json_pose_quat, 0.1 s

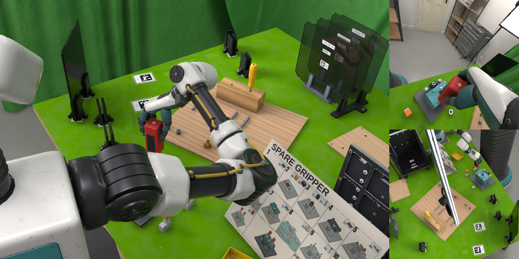R 425 -371 289, -11 14 -98, 64 77 3, 35, tips 19 25 127, 21 76 126, 3 74 127, -12 64 122, -28 66 109. Base. Camera -435 -99 1088, 69 -31 -66, -39 -92 3
{"arm": {"position": [0.425, -0.371, 0.289], "rotation": [0.077, -0.340, -0.936, -0.045], "gripper": 0.035, "thumb": [0.019, 0.025, 0.127], "index": [0.021, 0.076, 0.126], "middle": [0.003, 0.074, 0.127], "ring": [-0.012, 0.064, 0.122], "little": [-0.028, 0.066, 0.109]}, "base": [0.000, 0.000, 0.000]}

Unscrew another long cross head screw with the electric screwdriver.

{"arm": {"position": [0.425, -0.371, 0.295], "gripper": 0.020, "thumb": [0.019, 0.074, 0.104], "index": [0.020, 0.048, 0.118], "middle": [0.005, 0.052, 0.119], "ring": [-0.012, 0.063, 0.122]}}
